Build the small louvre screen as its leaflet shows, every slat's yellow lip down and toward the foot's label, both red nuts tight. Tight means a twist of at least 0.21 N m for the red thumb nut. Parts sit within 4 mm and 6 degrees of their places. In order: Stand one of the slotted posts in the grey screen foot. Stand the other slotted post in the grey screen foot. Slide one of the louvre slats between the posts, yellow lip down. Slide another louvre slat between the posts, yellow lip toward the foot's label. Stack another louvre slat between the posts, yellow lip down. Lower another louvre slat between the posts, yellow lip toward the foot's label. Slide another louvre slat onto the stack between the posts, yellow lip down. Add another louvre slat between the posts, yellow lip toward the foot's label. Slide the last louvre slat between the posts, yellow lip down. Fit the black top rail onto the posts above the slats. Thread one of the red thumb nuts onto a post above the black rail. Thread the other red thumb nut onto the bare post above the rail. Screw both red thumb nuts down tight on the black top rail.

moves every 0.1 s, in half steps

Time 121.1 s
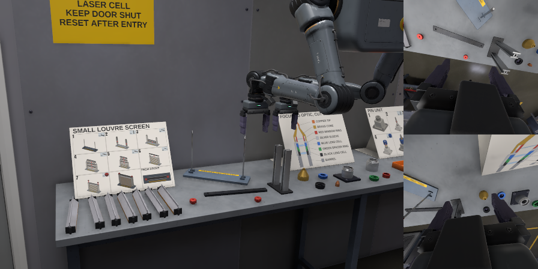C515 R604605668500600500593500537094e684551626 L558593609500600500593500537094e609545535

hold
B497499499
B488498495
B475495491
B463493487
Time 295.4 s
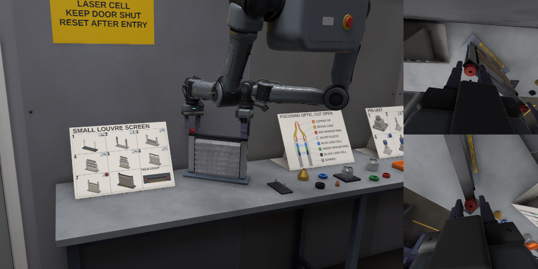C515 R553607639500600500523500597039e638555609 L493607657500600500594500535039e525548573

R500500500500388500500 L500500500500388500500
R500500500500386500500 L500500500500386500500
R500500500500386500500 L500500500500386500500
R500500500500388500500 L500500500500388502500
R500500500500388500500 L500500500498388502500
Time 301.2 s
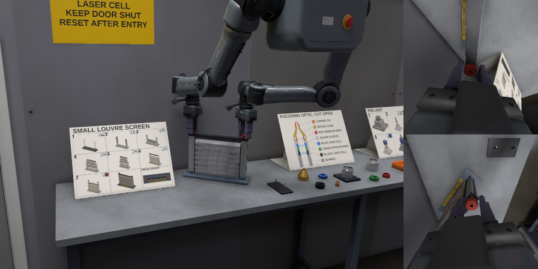C515 R552607639500600500558500418039e632553619 L493607657500600500465500406039e512541580

R502500500502410500500 L500500500500408500500
R500500500502394500500 L500500500500394500500
R500500500500388500500 L502500500500388500500
R500500500500386500500 L500500500500388502500
R500500500500386500500 L500500500500388502500
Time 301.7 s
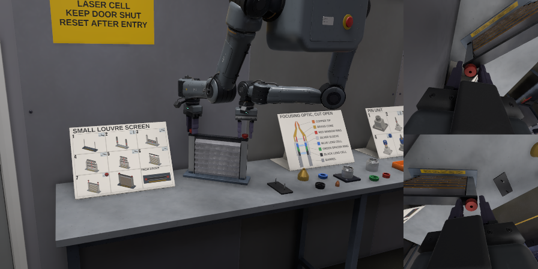C515 R553607639500600500600500503039e636554614 L493607657500600500558499419039e520545576

R500500500500388500500 L500500500500388502500
R500500500500388500500 L500500500500388500500
R500500498500386500500 L500500500500386500500
R500500500500388500500 L500500500500388502500
R500500500500388500500 L500500502500388502500
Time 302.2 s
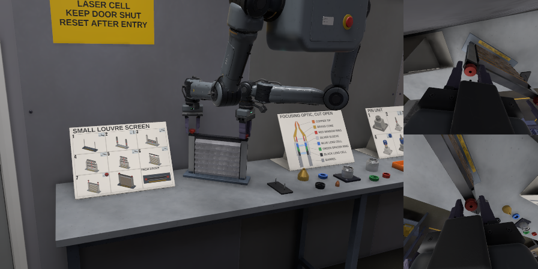C515 R553607639500600500544500590039e638555610 L493607657500600500599500513039e525547573

R500500500500388500500 L500500500500388500500
R500500500500386500500 L500500500500388500500
R500500500500386500500 L500500500500388502500
R500500500500388500500 L500500500500386502500
R500500500500388500500 L500500500500386500500
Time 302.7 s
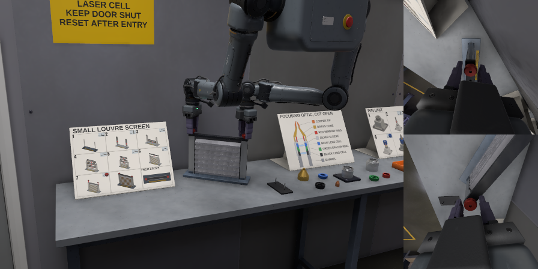C515 R553607639500600500451500587039e636555606 L493607657500600500545500589039e526547573

R500500500500388500500 L500500500500388500500
R500500500500386500500 L498500500500388500500
R500500500500390500500 L500500500500390500500
R500500502500402500500 L500498502498402500500
R500500500500420500500e490498500 L500500500498420500500
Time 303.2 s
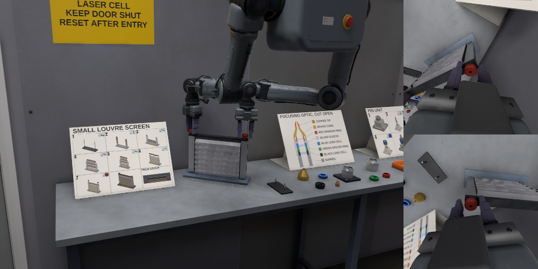C515 R553607639500600500400500491039e632554604 L493607657501600500437500578039e528545579

R498500500500454500500 L498500500500454502500
R500500500500484500500
L502500500500498500500
hold
R500500500500502500474 L500500500500502500475
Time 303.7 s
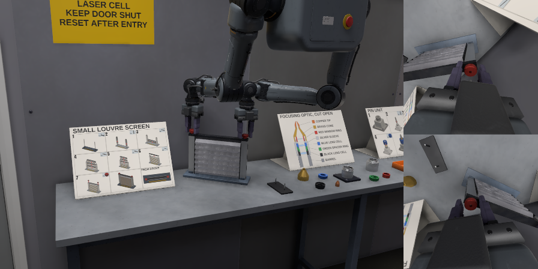C515 R553607639500600500404500471039e631554604 L493607657500600500422500563039e528544580

hold
hold
hold
hold
hold
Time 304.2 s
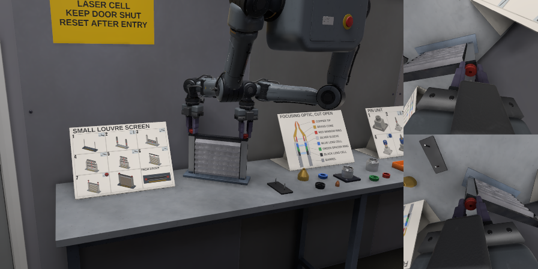C515 R553607639500600500404500471027e631554604 L493607657500600500423500563027e528544580

R500500500500506500500 L500500500500506500500
R500500500500534500500 L500500500500534500500
R500500500500566500500 L500500500500566500500
R500500500500590500500 L500500500500590500500
R498500500500606500500 L500500500500606500500
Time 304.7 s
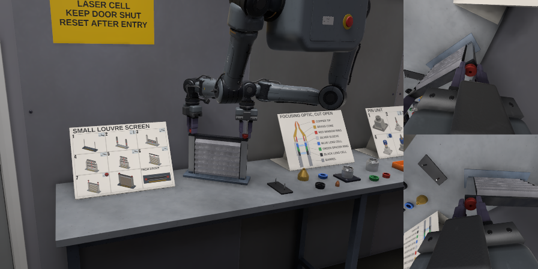C515 R553607639500600500401500516027e634554605 L493607657500600500458500591027e527546577

R498500500500612500500 L500500500500612500500
R498500500500614500500 L500500500500612500500
R498500500500612500500 L500500500500612500500
R498500500500612500500 L500500500500612500500
R496500500500614500500 L500500500500614500500
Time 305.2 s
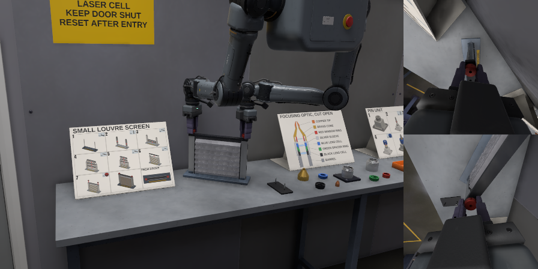C515 R553607639500600500457500590027e637554607 L493607657500600500551500586027e526547573

R496500502500614500500 L500500500500614500500
R496500502500612502500 L500500500500612500500
R496500502500614502500 L500500500500612500500
R496500502500614500500 L500500500500612500500
R496500504500612500500 L500500500500614500500
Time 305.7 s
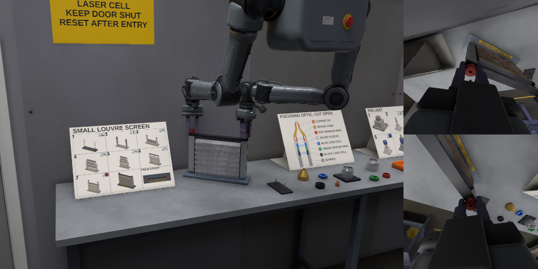C515 R553607639501600500568500574027e638554611 L493608657500600500599500485027e524547573

R498500504500612502500 L500500500500614500500
R498500504502614502500 L500500500500612500500
R498500504502614500500 L500500500500612500500
R498500504500614500500 L500500500500614500500
R498500504500614500500 L500500500500614500500
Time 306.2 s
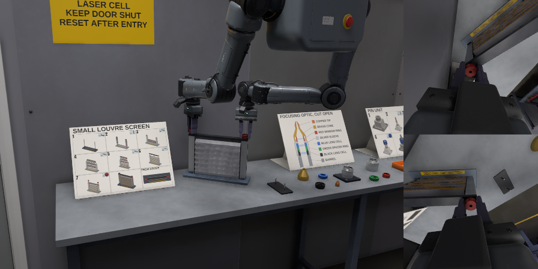C515 R553607638500600499597500475027e635554615 L493608657500600500533500406027e519544576

R500500504502612500500e477496527 L500500500500610500500
R500500504502600500500 L500500500500598500500
R500500504500580500500 L500500500500580500500
R500500504500546500500 L500500500500546500500
R500500502500516500500
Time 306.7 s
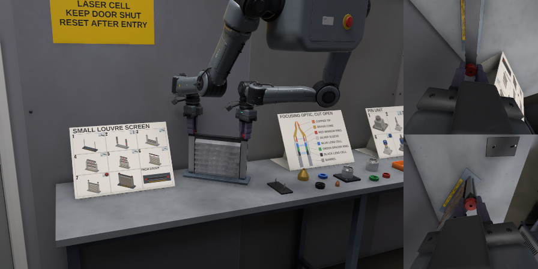C515 R552608639500600500551500414027e631553619 L493608657500600500457500410027e511540580

L500500500500502500500
hold
R502500502500498500512 L500500500500498500513
hold
hold
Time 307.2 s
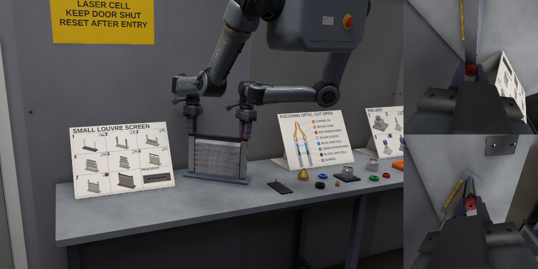C515 R552608639500600500548500412027e631553619 L493608657500600500455500411035e511540580

hold
hold
hold
hold
hold
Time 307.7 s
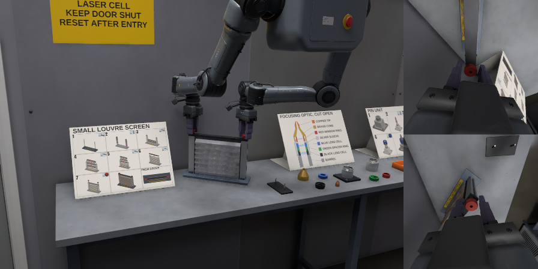C515 R553608639500600500549500413039e631553620 L493608657500600500455500411039e511540580

R498500500500494500500 L500500500500496500500
R500500500500466500500 L500500500500468500500
R500500500500434500500 L500500500500434500500
R502500500500410500500 L502500500500408500500
R500500500500394500500 L500500500500394502500
